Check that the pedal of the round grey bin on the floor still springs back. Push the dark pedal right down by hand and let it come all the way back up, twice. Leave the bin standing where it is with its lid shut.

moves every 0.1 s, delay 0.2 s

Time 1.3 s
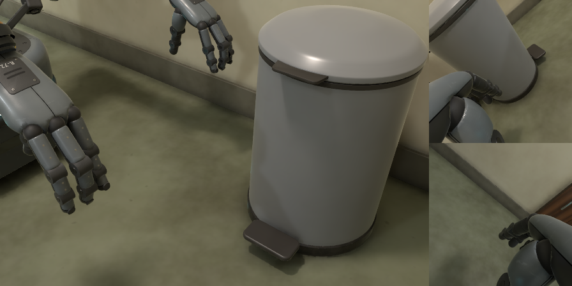C537 R456582349498600501579502438096t517487622i529606624m506607625r482607621e351542336 L492603459500600500421500561096t517513622i529394623m506393625r482393621e403580524

hold
Lt507496501i500497499m500499500
Lt537474501i501488494m500491498r500496499
Lt558444488i503473483m500475493r499487495
Lt551419468i504468476m500467487r497473485
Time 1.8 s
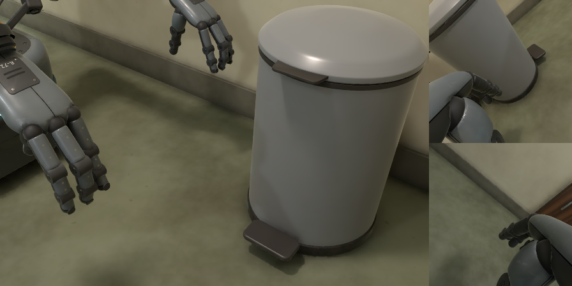C537 R456582349498600501579502438096t517487622i529606624m506607625r482607621e351542336 L492603459500600500421500561096t518512622i529393623m506393625r482393621e403580524

Lt512412454i503476481m500470484r497470480
Lt483435462m500479484
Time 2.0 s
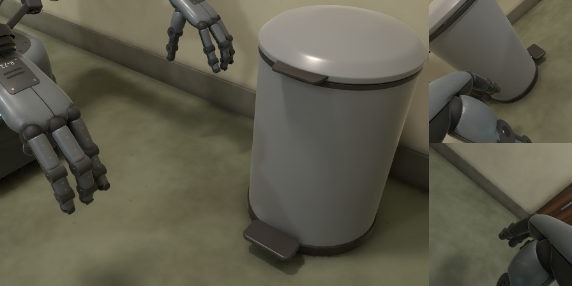C537 R456582349498600501579502438096t517487622i529606624m506607625r482607621e351542336 L492603459500600500421500561090t553490623i530384619m506382623r482388620e403580524

Lt481468482i501495494m500491492
R500500500 Lt488491496i500498497m500499499r500497497
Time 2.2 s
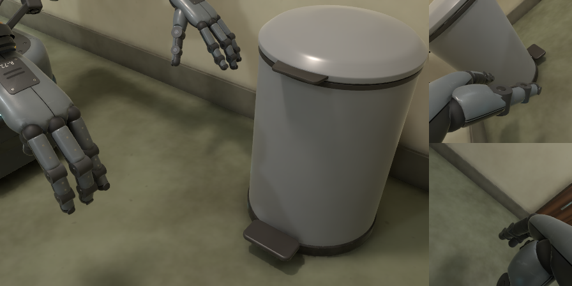C537 R456582349498600501578502438096t517487622i529606624m506607625r482607621e351542336 L492603459500600500421500561054t583432594i532364605m506359613r479367608e403580524

Lt496505508i499505505m500531518r501511509
Lt490511514i498517513m500584513r505554521
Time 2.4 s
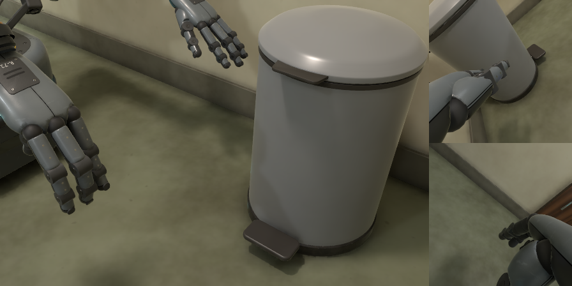C537 R456582349498600501578502438096t517487622i529606624m506607625r482607621e351542336 L492603459500600500421500561029t565401576i533361602m506350604r478359600e403580524

Lt482517516i498518513m500603471r509595497
Lt477517512i498520512m500573443r507587455
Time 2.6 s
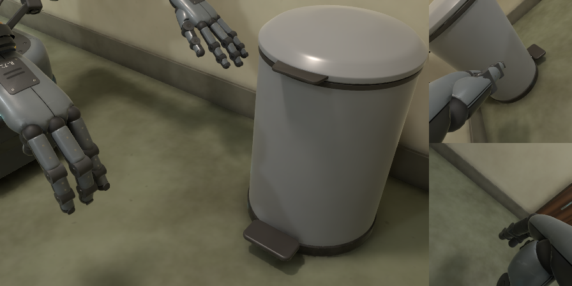C537 R456582349498600501579502438096t517487622i529606624m506607625r482607621e351542336 L492603459500600500421500561024t562401578i533363604m506358611r479360602e403580524

Lt483511505i499511505m500527449r503549441
Lt490505501i499505501
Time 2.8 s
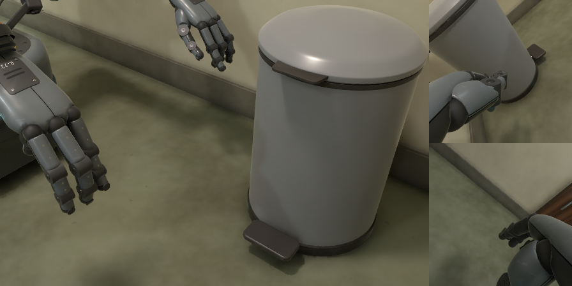C537 R456582349498600501579502438096t517487622i529606624m506607625r482607621e351542336 L492603459500600500421500561000t554410589i531378615m506433617r484414620e403580524

Lt497503502i500504501m500500493
Lt498502501i500498498r500499495
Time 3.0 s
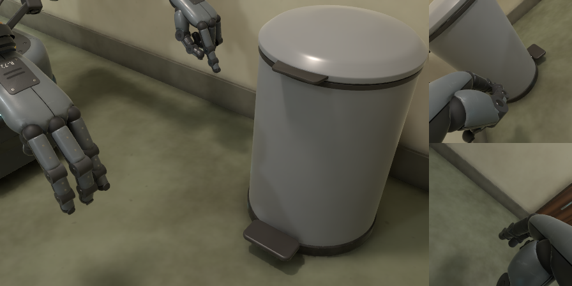C537 R456582349498600501579502438096t517487622i529606624m506607625r482607621e351542336 L492603459500600500421500561000t539420594i529390622m506460571r487462574e403580524

R500502500 L500502500i500496497
R500509500e500509500 L500509500i501495497e500509500
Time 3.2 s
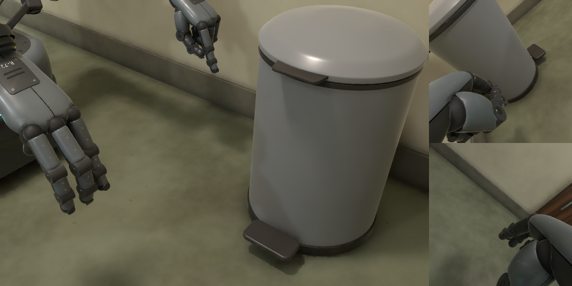C537 R456582349498600501579502438096t517487622i529606624m506607625r482607621e351542336 L492603459500600500421500561000t536422594i529394623m506460566r487463562e403580524

R500515500e500516500 L500515500t500500499i501495497e501517500
R500516500e500517500 L500516500e501518500
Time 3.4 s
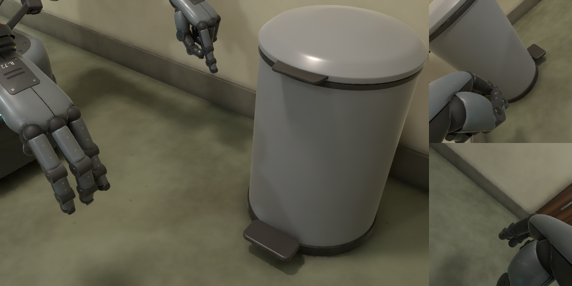C537 R456583349498600501579502438096t517487622i529606624m506607625r482607621e351542336 L492603459500600500421500561000t536423595i529395624m506460564r487462559e403580524

R500509500e500510500 L500509500e501511500
hold
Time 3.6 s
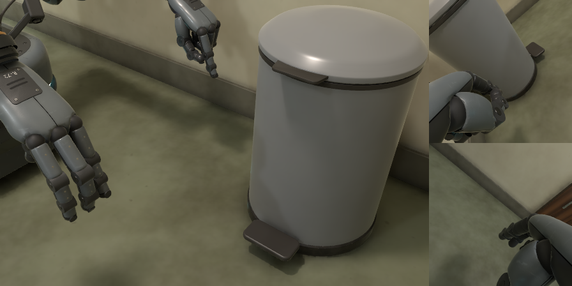C537 R456586349498600501579502438096t517487622i529606623m506607625r482607621e351546336 L492607459500600500421500561000t535423595i529394623m506460564r487462559e403583524

hold
hold
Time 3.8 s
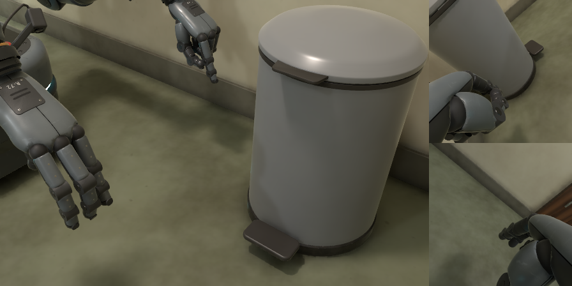C537 R456588349498600501579502438096t517487622i529606623m506607625r482607621e351548336 L492609459500600500421500561000t535423594i529394623m506460564r487462559e403586524

hold
R500500500
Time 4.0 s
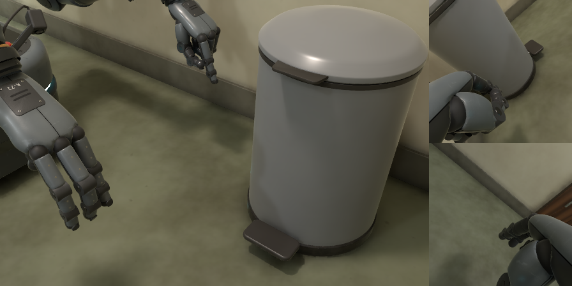C537 R456589349498600501579502438096t517487622i529606623m506607625r482607621e351548336 L492609459500600500421500561000t536423594i529394623m506460564r487462559e403586524

L500500500e506491514
Le512482527
Le515477531
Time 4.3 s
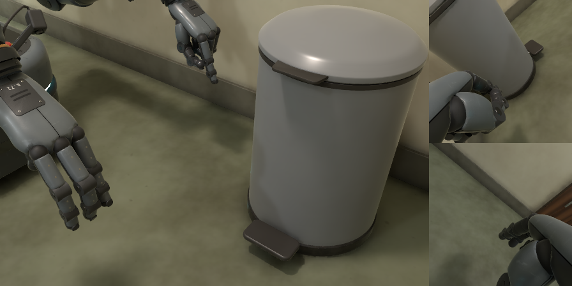C537 R456589349498600501579502438096t517487622i529606624m506607625r482607621e351548336 L492609459500600500421500561000t536423594i529394623m506460564r487462559e403586524

Le515475529
Le516473527
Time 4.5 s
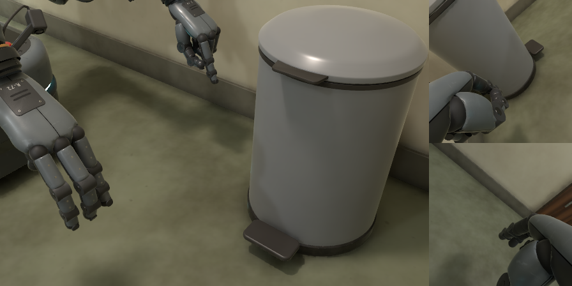C537 R456589349498600501579502438096t517487622i529606623m506607625r482607621e351548336 L492609459500600500421500561000t536423594i529394623m506460564r487462559e406582529

Le516471525
Le517470523
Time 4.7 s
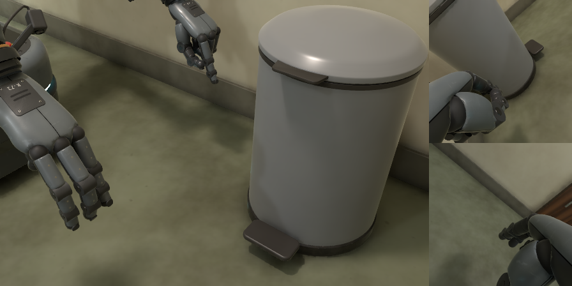C537 R456589349498600501579502438096t517487622i529606623m506607625r482607621e351548336 L492609459500600500421500561000t536423594i529394623m506460564r487462559e409577536

L500500498e516472518
L497503490499497500500e510490504
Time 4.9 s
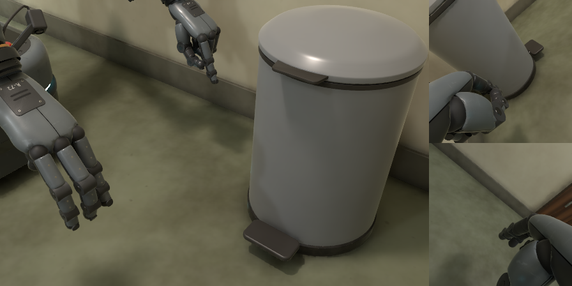C537 R456589349498600501579502438096t517487622i529606624m506607625r482607621e351548336 L492609459500600500421500561000t536423594i529394623m506460564r487462559e413571541

L494507480498494500500e504510491
L491510467496491500500
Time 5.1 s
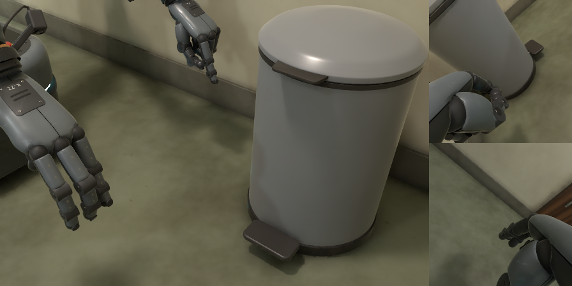C537 R456589349498600501579502438096t517487622i529606623m506607625r482607621e351548336 L492609459500600500421500561000t536423594i529394623m506460564r487462559e416565545

L489510457495488500500
L489509451495487499500
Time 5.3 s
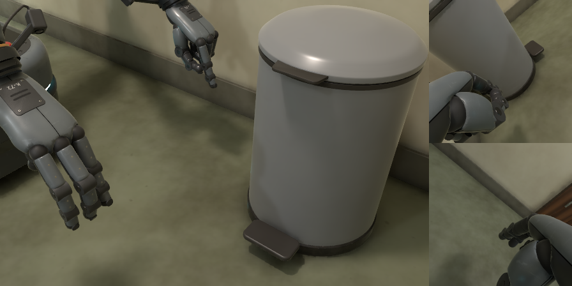C537 R456589349498600501579502438096t517487622i529606623m506607625r482607621e351548336 L491611455500600499418501558000t536423594i529394623m506460564r487462559e417566543

L490509450496487499500
L489508449495487500500
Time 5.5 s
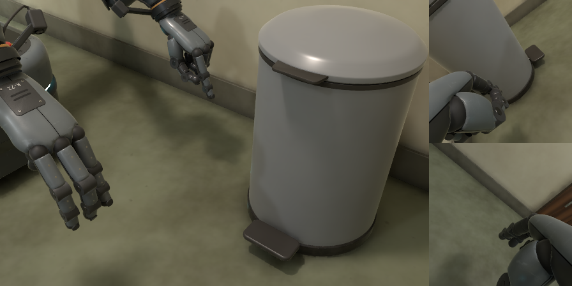C537 R456589349498600501579502438096t517487622i529606623m506607625r482607621e351548336 L488613445500600495414503550000t536423594i529394623m506460564r487462559e418573537

L489507451495487500500
L491508451495487499500
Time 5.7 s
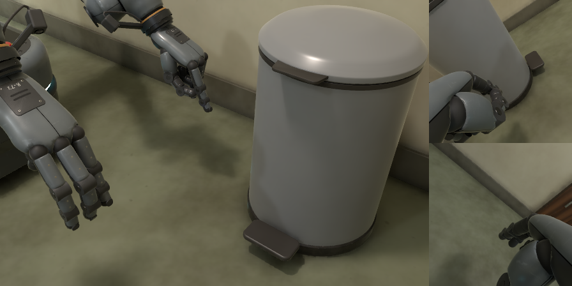C537 R456589349498600501579502438096t517487622i529606623m506607625r482607621e351548336 L486615435501600492409505541000t536423594i529394623m506460564r487462559e418580527

L494509450495487499500e509511456
L498509449495487500500e525501461
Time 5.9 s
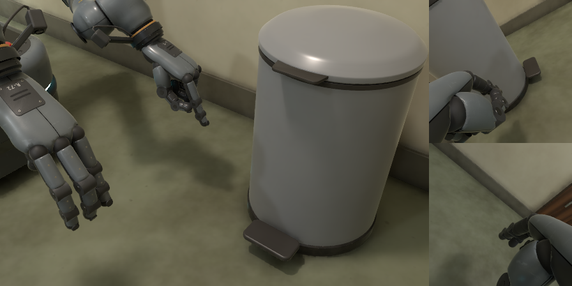C537 R456589349498600501578502438096t517487622i529606623m506607625r482607621e351548336 L484616424502599488405506532000t536423594i529394623m506460564r487462559e418585517

L503510450496487500500e532495461
L509512452496487500500e528494458
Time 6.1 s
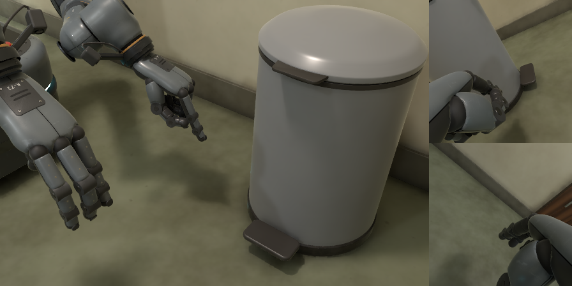C537 R456589349498600501579502438096t517487622i529606623m506607625r482607621e351548336 L483618413504599485403507522000t536423594i529394623m506460564r487462559e420588507

L514514454495487499500e517495454
L520517459494487499500e508496454
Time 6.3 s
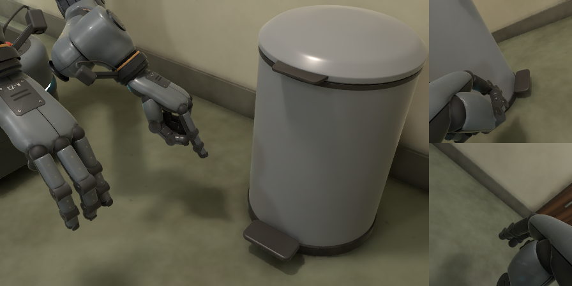C537 R456589349498600501579502438096t517487622i529606623m506607625r482607621e351548336 L483620402505598483401508512000t536423594i529394623m506460564r487462559e427587499

L524519464495487500500e504494456
L525520472495488500500e507491463
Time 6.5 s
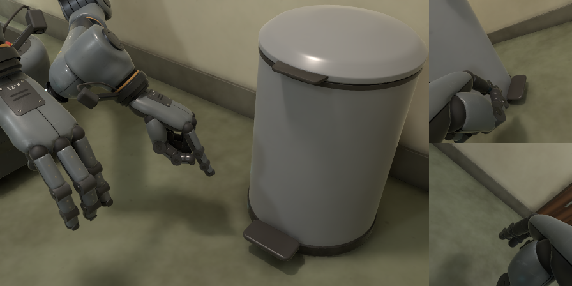C537 R456589349498600501579502438096t517487622i529606623m506607625r482607621e351548336 L486622394507598481400508505000t536423594i529394623m506460564r487462559e431586489

L523517480496490500500e508489472
L519513489497493500500
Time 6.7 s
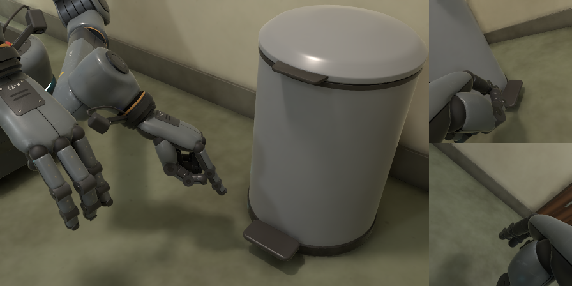C537 R456589349498600501579502438096t517487622i529606623m506607625r482607621e351548336 L492628383510597478401508492000t536423594i529394623m506460564r487462559e432585479

L514509494497495500500
L508505498
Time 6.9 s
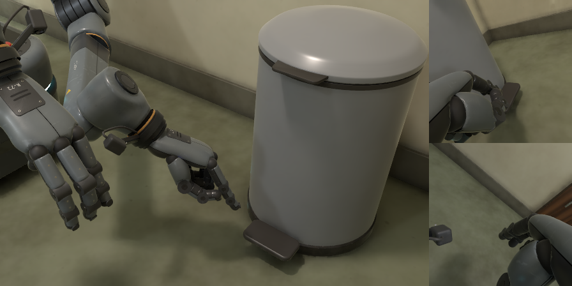C537 R456589349498600501579502438096t517487622i529606623m506607625r482607621e351548336 L497631379512596476402508484000t536423594i529394623m506460564r487462559e434583472

hold
hold
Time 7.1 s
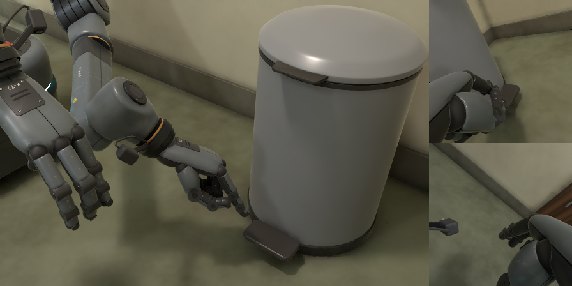C537 R456589349498600501579502438096t517487622i529606623m506607625r482607621e351548336 L499633377513596475402508481000t536423594i529394623m506460564r487462559e434581469

hold
L509512503
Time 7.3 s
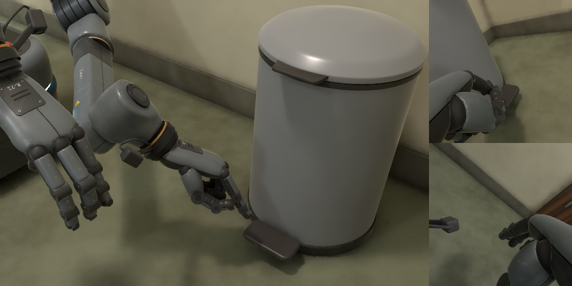C537 R456589349498600501579502438096t517487622i529606623m506607625r482607621e351548336 L501634377513596474402508479000t536423594i529394623m506460564r487462559e434581468

L517525505
L515532504
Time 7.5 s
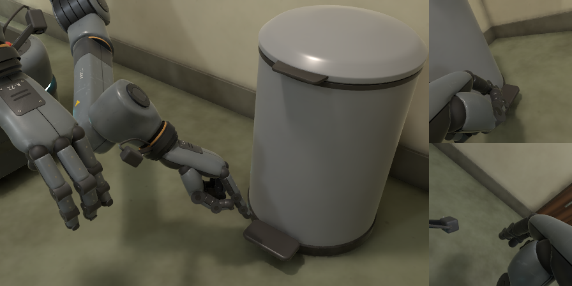C537 R456589349498600501579502438096t517487622i529606624m506607625r482607621e351548336 L501634377513596474402508479000t536423594i529394623m506460564r487462559e434581468

L508531502
L505526501
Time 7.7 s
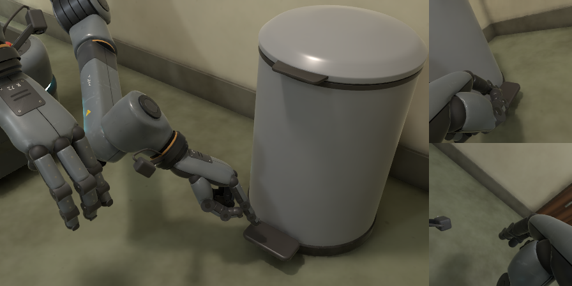C537 R456589349498600501579502438096t517487622i529606623m506607625r482607621e351548336 L505641378513596474402508479000t536423594i529394623m506460564r487462559e435580467

L503519500
L501515500i500496497
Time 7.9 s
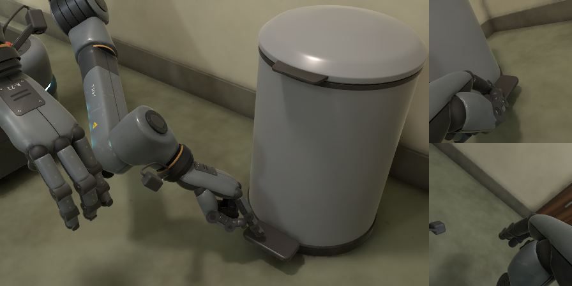C537 R456589349498600501579502438096t517487622i529606623m506607625r482607621e351548336 L507647378513596474402508479000t536423594i529394623m506460564r487462559e435580465

L500518502i500496497
L500521502i500497497
